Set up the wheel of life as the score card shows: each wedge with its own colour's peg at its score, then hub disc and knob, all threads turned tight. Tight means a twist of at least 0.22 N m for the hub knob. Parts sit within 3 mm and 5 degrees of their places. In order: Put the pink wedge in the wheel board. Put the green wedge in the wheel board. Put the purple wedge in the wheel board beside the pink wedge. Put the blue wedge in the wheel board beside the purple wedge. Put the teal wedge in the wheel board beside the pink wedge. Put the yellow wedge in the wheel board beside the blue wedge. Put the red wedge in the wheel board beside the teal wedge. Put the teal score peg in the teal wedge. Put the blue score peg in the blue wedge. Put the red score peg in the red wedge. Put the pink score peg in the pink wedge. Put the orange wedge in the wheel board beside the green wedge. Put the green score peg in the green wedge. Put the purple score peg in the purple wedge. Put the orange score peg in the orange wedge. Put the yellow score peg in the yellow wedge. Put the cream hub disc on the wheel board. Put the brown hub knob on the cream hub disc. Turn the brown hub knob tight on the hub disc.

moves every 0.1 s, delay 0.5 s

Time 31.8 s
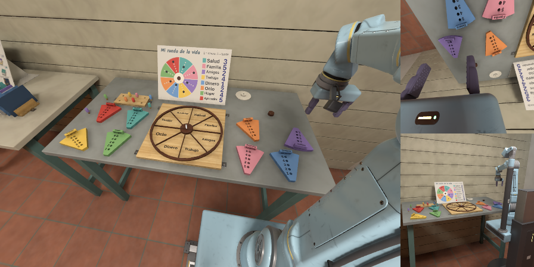C550 R588581339500600500402500518072e556516265

hold
B500501503
B500503512
B500507524
B500510535
B500513546
B501516556
B502519563
B503521570
B504522574
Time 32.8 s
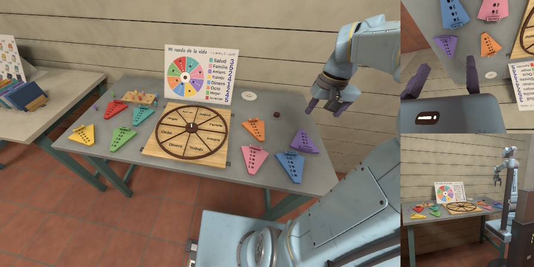C550 R588582339500600500402500518072e557516265

B506522577
B507522577
B508521577
B509519573
B509518569
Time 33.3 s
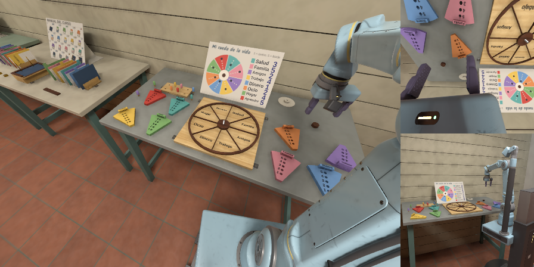C550 R588581339500600500402500518072e558516265

B509516562
B509513553
B505506543
B501501533
B499499522
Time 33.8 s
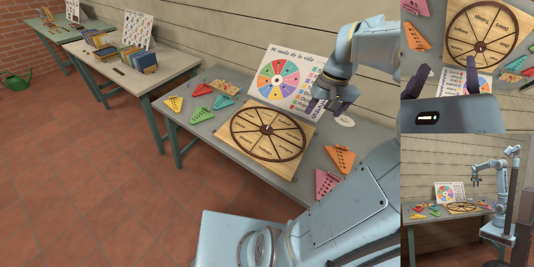C550 R588582339500600500402500518072e557516264

B499499510
hold
hold
hold
hold
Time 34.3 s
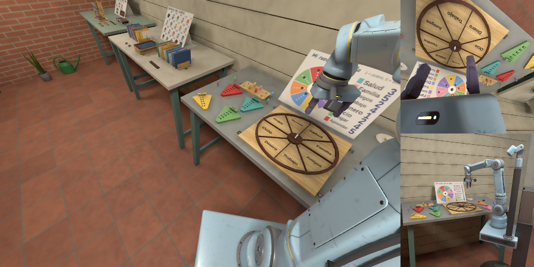C550 R588581339500600500402500518072e556516266

hold
R509493492500498500460
R520488484500496500460
R531491475500495500460
R536498471500493500461
R539502467500492500500
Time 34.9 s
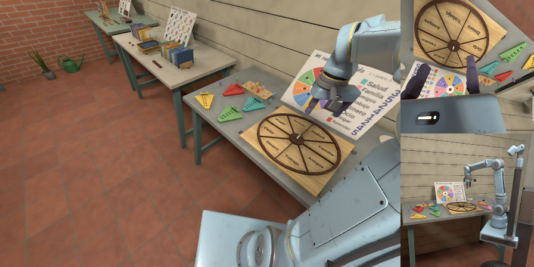C550 R588581339500600500402500518072e556516265

R540505466500491500500
R541508467500490500500
R540510468500490500500
R539513468500490500500
R538516469500490499500
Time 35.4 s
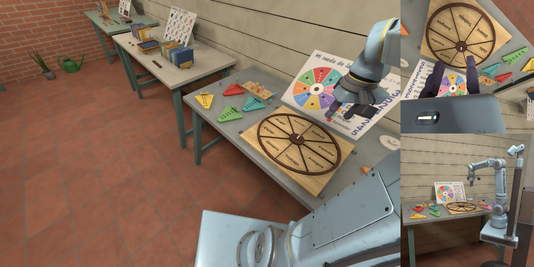C550 R600578330500600500400500510035e556516261

R537521470500489499500
R535525472500489500500
R532530473500489500500
R530534476500490500500
R526538478500490499500
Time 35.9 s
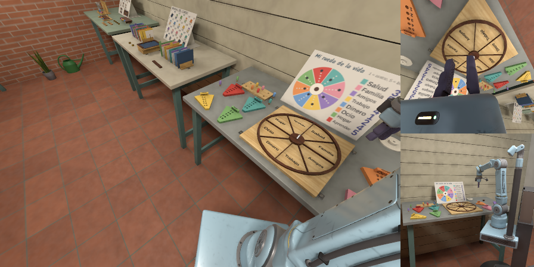C550 R621583311500600500400500492023e560516260

R522543482500490499500
R517546486500491499500
R514548489500491500500
R509547492500492500500
R505543495500494499500
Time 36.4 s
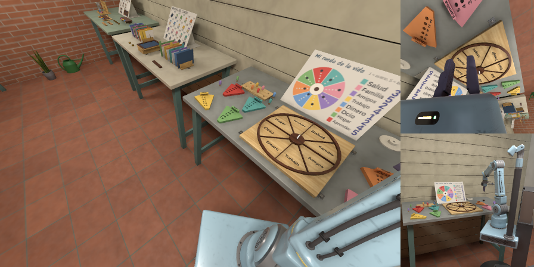C550 R640598296499600500404499471023e570518265

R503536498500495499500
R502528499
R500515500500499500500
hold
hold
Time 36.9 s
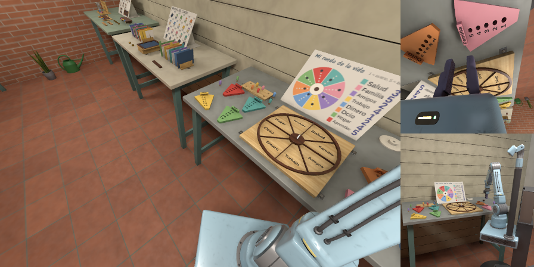C550 R648623288499600500411499455023e584524272

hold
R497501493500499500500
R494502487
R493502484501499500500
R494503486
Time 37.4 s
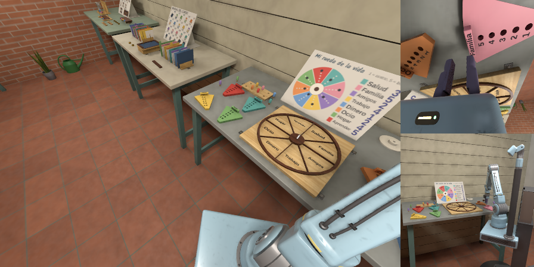C550 R649635288500600500413500451023e591528276

R496507490500499500500
R499510497
R500514500
R500514500
R501512501
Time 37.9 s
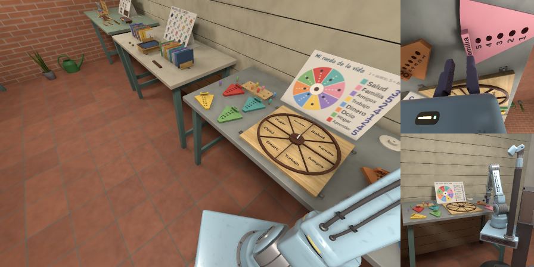C550 R647636283500600500414500450023e590526273

R501509501
R501505501
hold
hold
R500500500500500500477
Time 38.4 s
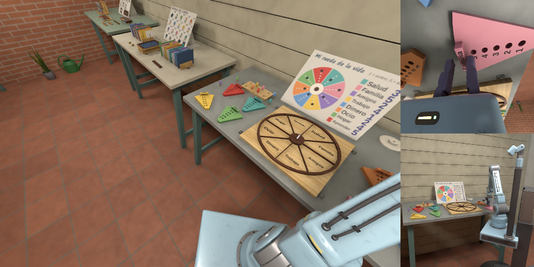C550 R646642281500600500414500449023e594528273

hold
hold
hold
R500497500
R500485502500503500500
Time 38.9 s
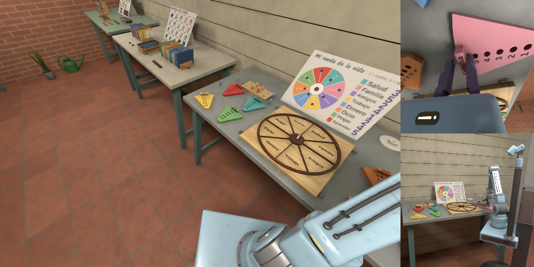C550 R647644281500600500414500449023e596529274

R501472507500506500500
R503469522500512500500
R505474538500519500500
R505484548499524500500
R504492551499527500500
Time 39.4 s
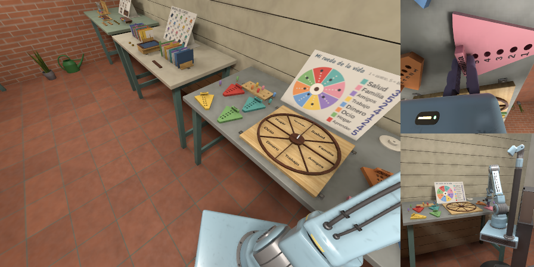C550 R647644281500600500414500449011e595529274

R504497554500529501500
R504499554501530501500e498515536
R503500554500529500500
R501500554500527500500
R501501550500524500500
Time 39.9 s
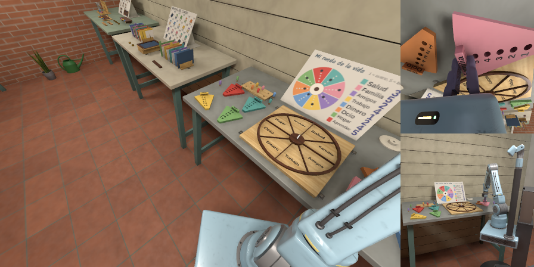C550 R649630296501600500403501475011e587527279

R501504545500520500500
R500510534500514500500
R500514520501508500500
R500510508
R500503503500501500500
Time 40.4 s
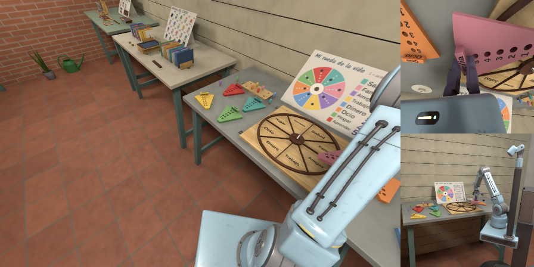C550 R650629325500600500404500529011e586535298

hold
hold
hold
hold
R500500499
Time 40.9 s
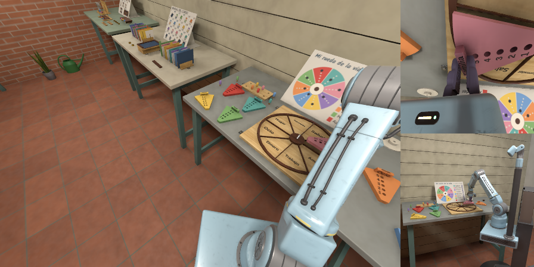C550 R651634341500600501413500550011e587543309

hold
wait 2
R500501500
R499503499
R499505499
R500506500
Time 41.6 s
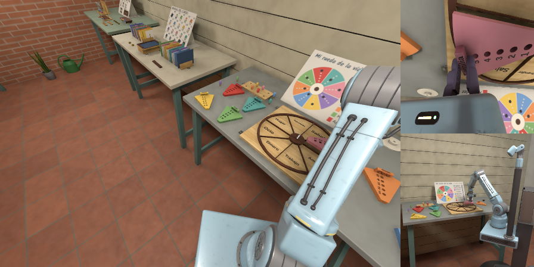C550 R651634341500600500414500550011e587543309

R500505501
R499504501
R499505500
R499506500
R500505500
R500503500
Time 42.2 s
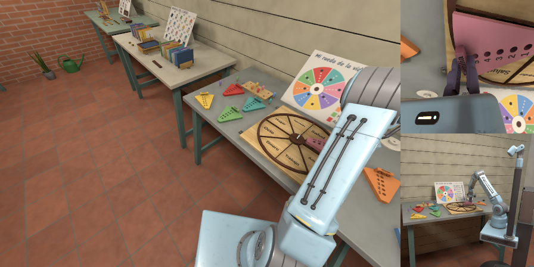C550 R651636341500600500414500550011e587543310

hold
hold
hold
R500500500500500500512
hold
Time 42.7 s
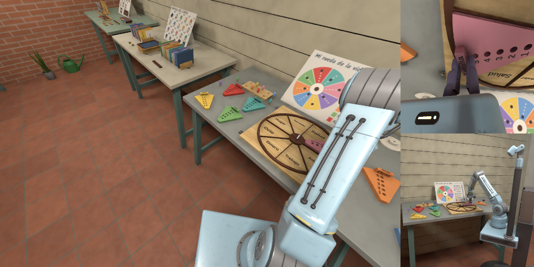C550 R650639341500600500414500550011e588544310

hold
hold
R500492500
R500477500
R493469505500499500500
R481471513500496500500
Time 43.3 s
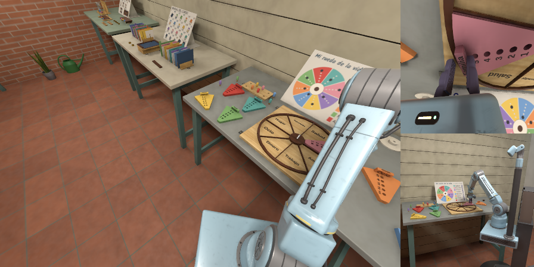C550 R650639341500600500414500550023e588545311

R470480522500492500500
R462490527500490500500e475493504
R458498530500488500500
R456500531500487500500
R457500530500486500500
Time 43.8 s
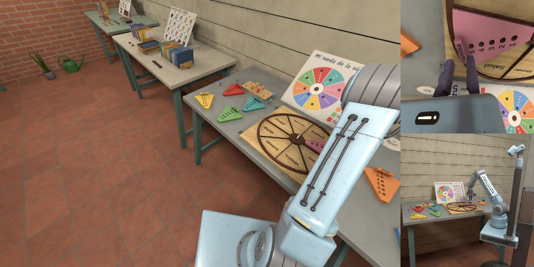C550 R648630342500600500413500549023e585541308

R457500531500485500500
R457500531500485500500
R457500531500484500500
R457501531500484500500
R457500531500484500500
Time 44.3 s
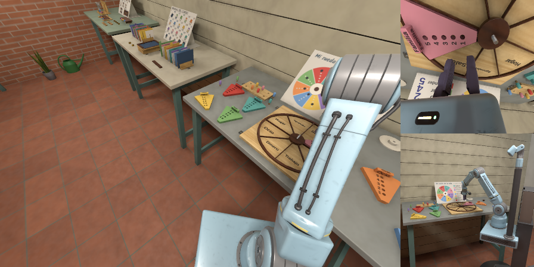C550 R627626358500600501404500530023e573538309

R457500531500483500500
R457500531500483500500
R456501531500483500500e482511514
R456500531500484500500
R457500531500485500500
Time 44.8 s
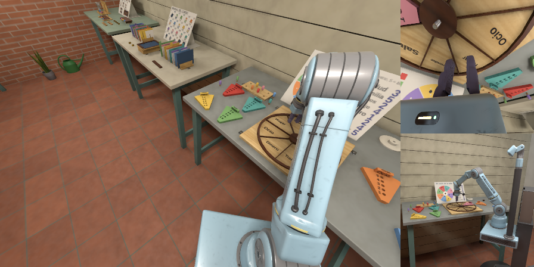C550 R604626375501600500400501500023e563538313

R458500531500485500500
R457501531500485500500
R456502531500486501500
R460506529500488501500
R463511527501489500500
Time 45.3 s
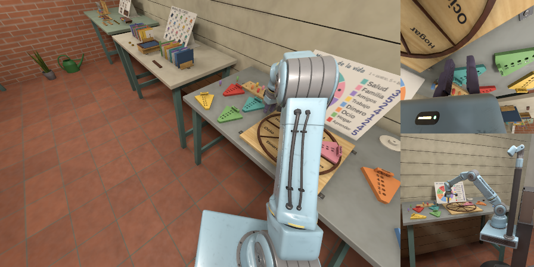C550 R580626392501600500405501469023e554543320

R470517521501491500500
R481520513500494500500
R492517507500496500500
R497509503
hold
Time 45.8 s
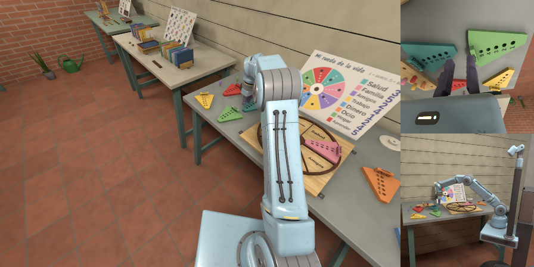C550 R557628409500600500416500446023e547554330

hold
R500507500
R499514500
R499518500500500501500
R500516500
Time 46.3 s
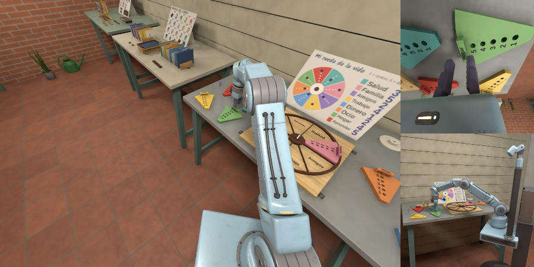C550 R550635414500600500421501438023e543562336

R502513500
R501509501
R501504501
hold
R500500500
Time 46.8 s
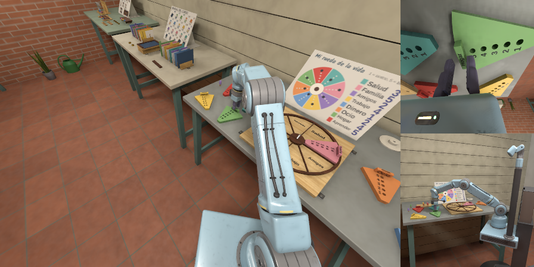C550 R550641414500600500421500438023e544564336

hold
hold
hold
R500500500500500500477
hold
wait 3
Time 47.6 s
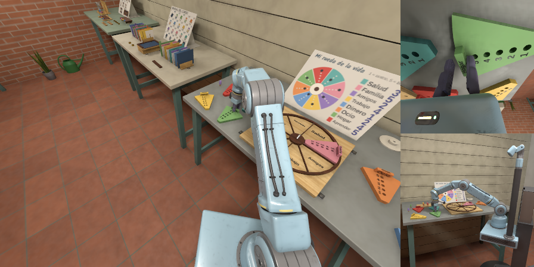C550 R550644415500600500421500439023e544566338

hold
R501492500500499500500
R503478500500496500500
R513469498500490500500
R528470494500483500500
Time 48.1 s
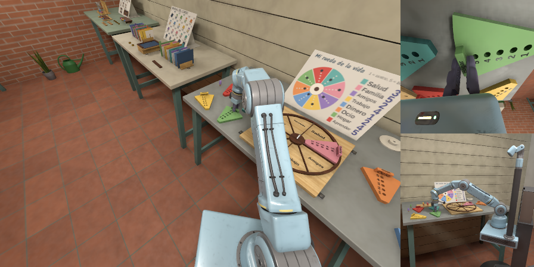C550 R550644415500600500421500439011e544566338

R542478491500476500500
R548487489500472500500e528489492
R551494488500469500500e530491492
R551498487500467500500
R551499486500467500500
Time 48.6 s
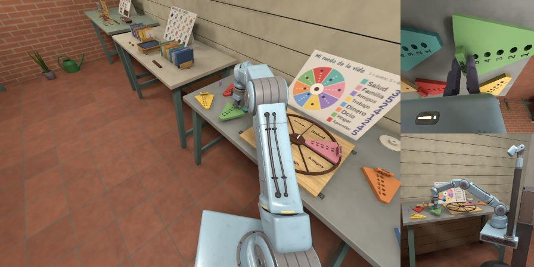C550 R553636414500600501426500433011e546562336

R550500485500468500500
R549501484500472500500
R546502485500476500500
R537506488500482500500
R524513492500488500500
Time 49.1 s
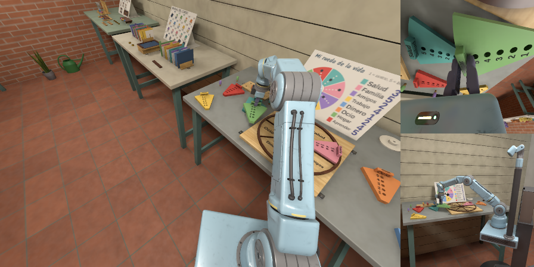C550 R578630408500600500471500404011e562556331

R513513495500493500500
hold
hold
hold
R500500500
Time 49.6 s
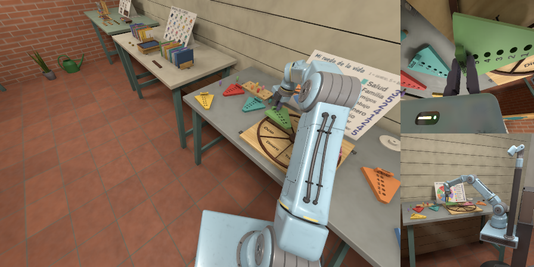C550 R603631400500600501519501402011e578555326

R500501500
R500502501499500499500
R499504501
R499505501
R500505500
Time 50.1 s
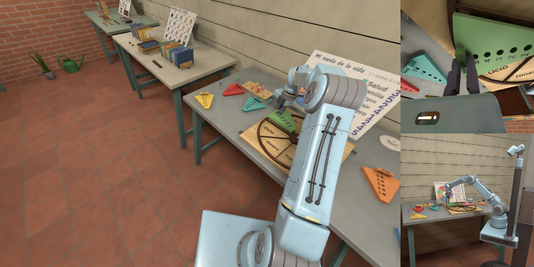C550 R606634399500600501525501403011e581556325

R500504499
R500504499
R501505499
R501506500
R500505500
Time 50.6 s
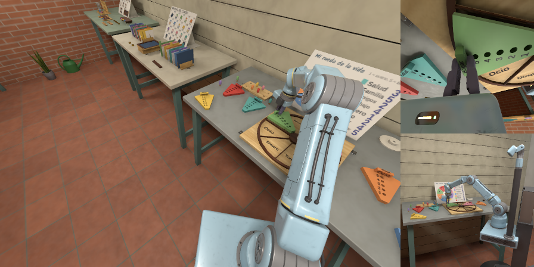C550 R606636399500600500525500403011e580557326

R499503500
hold
hold
R500500500500500500512
hold
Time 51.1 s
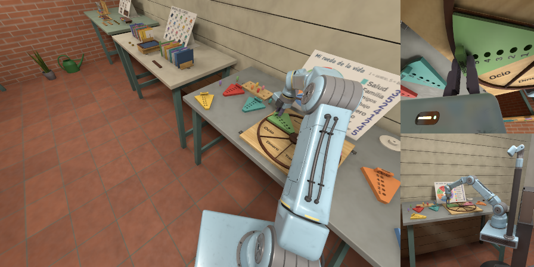C550 R606639399500600500525500403011e581558327

hold
hold
R500498500
R500485500
R502471497
R508468485500502500500
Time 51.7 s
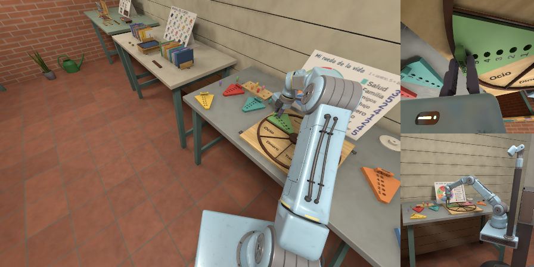C550 R606640399500600500525500403021e581558327

R516474473500505500500
R522485463500507500500
R526495457500508500500
R527500454500509501500
R527500453500510501500e505481475
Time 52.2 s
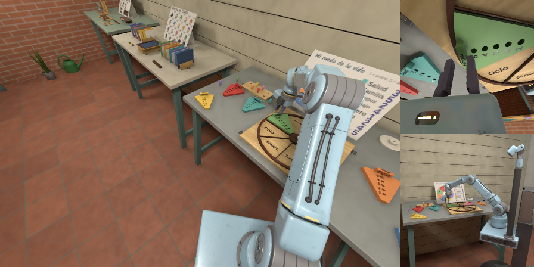C550 R606633398500600500525500403023e580556325

R527500453499511500500e503483476
R527500454499511500500
R527500455500512500500
R527499454500512500500
R527499454500512500500
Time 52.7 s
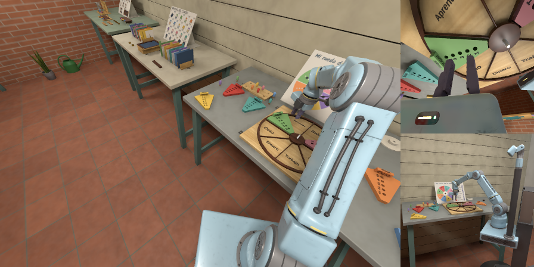C550 R618626378500600500513500401023e584543311

R528500454500513500500
R527500454500513500500
R526500455499513500500
R526500455499513500500
R527500454500513500500
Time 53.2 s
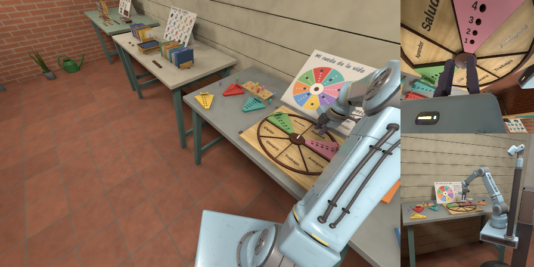C550 R632626353500600500491500400023e587535298

R527500454500513500500
R527500454500513500500
R527500454500513500500
R527500454500513500500
R527500455500513500500
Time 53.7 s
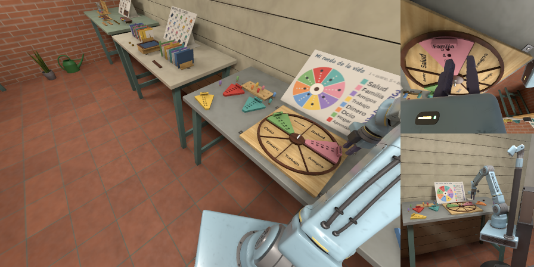C550 R647626327500600500467500406023e591531286

R527500454499513500500
R527500454500512500500
R527500455500511500500e516506489
R527500455500511500500e516508490
R527500454500511499500
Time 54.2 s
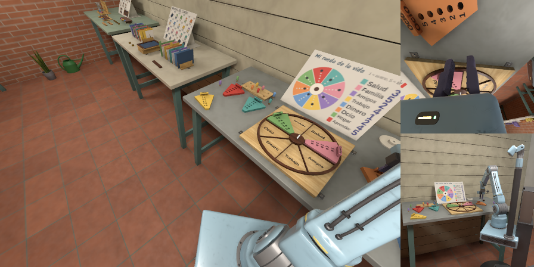C550 R661626302500600500444500417023e597531277

R527502454500511500500
R527503456500510500500
R525509459499508500500
R522514462499507500500
R515519474500506500500
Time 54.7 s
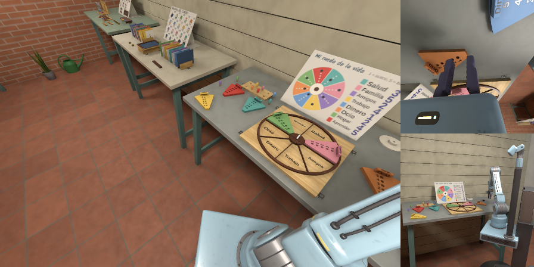C550 R676626276500600500427500432023e605534270

R509521484500504499500
R504513494500502499500
R501505498
hold
hold
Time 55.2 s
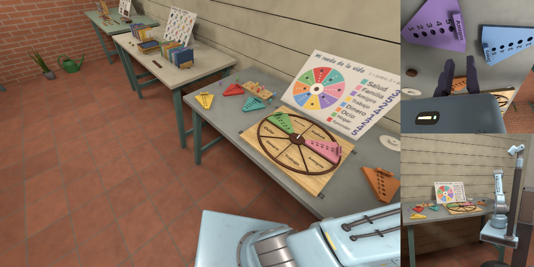C550 R689629253499600500416499446023e617541262

R501507500
R501514499
R501516499
R500515500
R500512500
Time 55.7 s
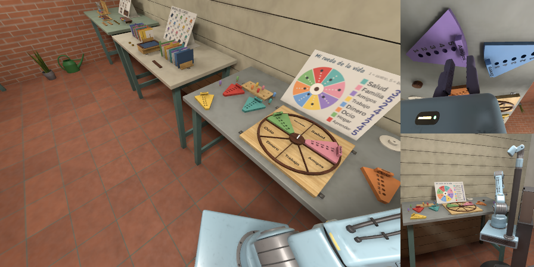C550 R692635249500600500414500449023e621545260

R501508501
R501504501
hold
hold
R500500500500500500477
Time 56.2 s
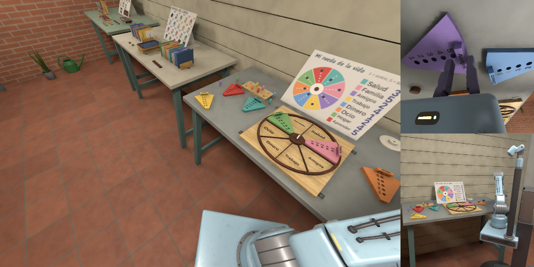C550 R692642248500600500414500449023e623547260

hold
hold
hold
R500497500
R498484501500498500500
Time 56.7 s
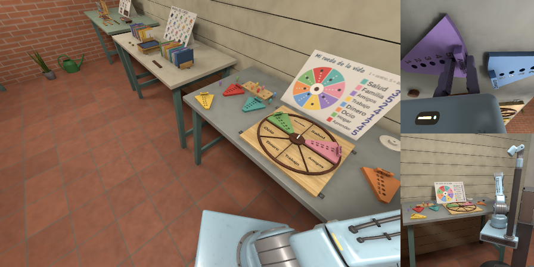C550 R692644249500600500414500449023e624548260

R495470504500495500500
R485464514500490500500
R474467524500486500500
R466475532500483500500
R462486536500481500500
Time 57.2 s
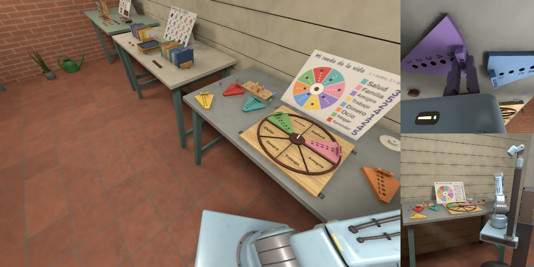C550 R692643249500600500414500449011e624548260

R460494539500479500500e469480512
R460497539500478500500
R461499540500477501500
R462499541500476501500
R462499541500476500500
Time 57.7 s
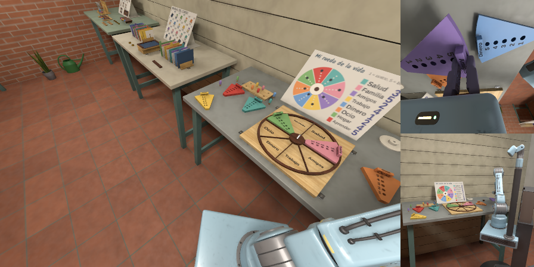C550 R680627260500600500429500430011e611536262

R463500541501477500500
R463500542501478500500
R464500542500479500500
R464500542500480500500
R464501542500481501500
